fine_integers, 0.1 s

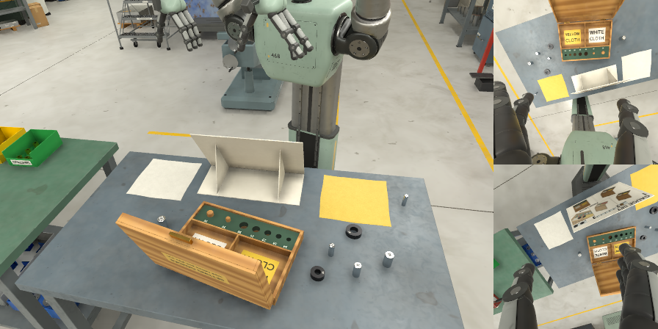R 416 -251 608, 0 0 -100, 0 100 0, 126, tips 0 -75 145, 23 74 147, 0 74 147, -23 74 147. L 473 113 646, 0 0 -100, 0 -100 0, 126, tips 0 76 145, 23 -101 131, 0 -74 147, -23 -101 131. Base. Camera 1169 538 919, -64 -47 -61, -55 83 -7
41626,-25090,60786,-7,-31393,-11,12610,0,-7530,14509,2303,7363,14674,0,7363,14674,-2303,7363,14674,47278,11298,64604,-31403,-6,34,12610,0,7587,14489,2303,-10116,13056,0,-7408,14653,-2303,-10116,13056,0,0,0

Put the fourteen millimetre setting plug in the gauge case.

41609,-25094,60812,-6,-31406,-3,12610,0,-7528,14510,2303,7360,14675,0,7360,14675,-2303,7360,14675,47246,11395,64491,-31399,-73,41,12610,0,7574,14486,2303,-10254,12921,0,-7408,14653,-2303,-10254,12921,9,-9,-1
